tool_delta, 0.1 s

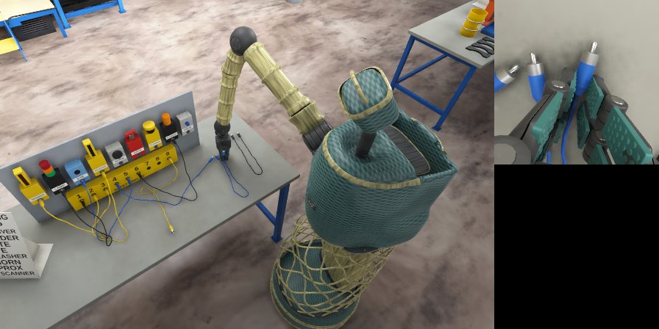R -121 1415 1262, 0 100 0, 98 0 19, 13. Base. Camera 1433, 1 76 65, 100 -1 0

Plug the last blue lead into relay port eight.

R499501496500500500487 B500500500
